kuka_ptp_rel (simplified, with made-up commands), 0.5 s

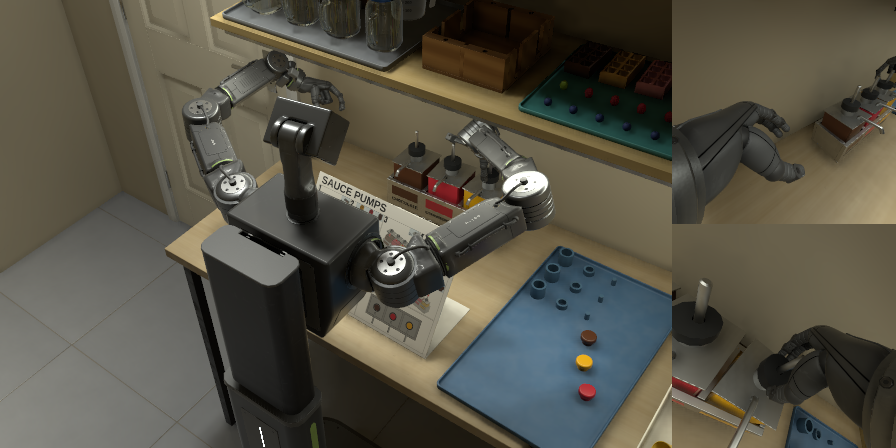R joints 106 31 -107 90 69 -66 70, 626 -116 199, 0 0 -100, 100 -8 0, 39, tips 11 13 104, 20 64 105, 5 64 105, -9 36 47, -18 35 43. L joints 100 65 -100 67 140 -63 -11, 580 359 243, -16 -62 -77, -97 26 0, 49, tips 13 -8 104, 20 -70 106, 5 -70 106, -8 -34 55, -18 -33 50. Torso joints 732. Base. Camera -767 -805 1391, 56 50 -66, 62 -78 -6

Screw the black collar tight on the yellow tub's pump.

R: PTP_REL {A1 -0.08, A2 0.13, A3 0.04, A4 0.13, A5 -0.13, A6 0.01, A7 0.04}
R: GRIP(54.9)
R: SET_thumb({thumb_x -2.2, thumb_y -21.8, thumb_z 2.2})
R: SET_index({index_x 0.5, index_y 13.5, index_z 0.7})
R: SET_middle({middle_x -0.1, middle_y 14.5, middle_z 1.7})
R: SET_ring({ring_x 0.1, ring_y -1.6, ring_z 3.6})
R: SET_little({little_x 0.0, little_y -1.3, little_z 3.2})
L: PTP_REL {A1 0.05, A2 0.08, A3 -0.01, A4 0.16, A5 -0.05, A6 0.04, A7 0.07}
L: GRIP(48.8)
